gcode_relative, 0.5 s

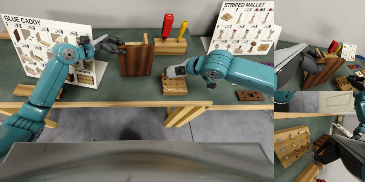R 485 -168 910, 73 -11 -68, -12 95 -27, 0, tips 15 38 123, 16 58 125, 6 44 67. L 527 56 992, -2 -90 -45, -100 0 4, 11, tips 16 -33 124, 22 -59 125, 5 -60 124. Base. Head 0 62. Camera 125 0 1363, 47 0 -88, 0 -100 0

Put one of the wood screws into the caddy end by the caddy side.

T1 G91 G1 X-12.2 Y12.8 Z1.3 A-12.6 B-2.1 C13.4 S0.0
T2 G91 G1 X0.0 Y0.0 Z0.0 A0.0 B0.0 C0.0 S0.0
